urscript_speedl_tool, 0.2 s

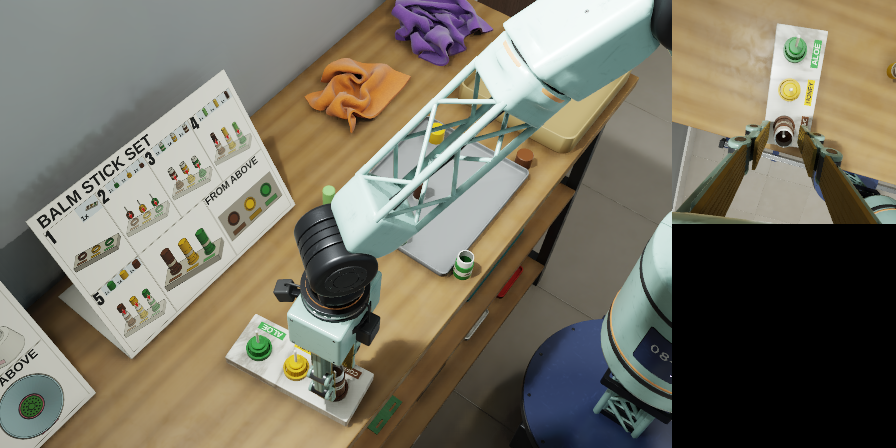R 5 1104 515, 0 100 0, 49 0 87, 50. Camera 1194, 0 81 58, 100 -1 0

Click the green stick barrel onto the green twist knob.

speedl(in_tool([-0.002, 0.001, -0.085, 0.00, 0.00, 0.00]), a=5)
rq_move(183)
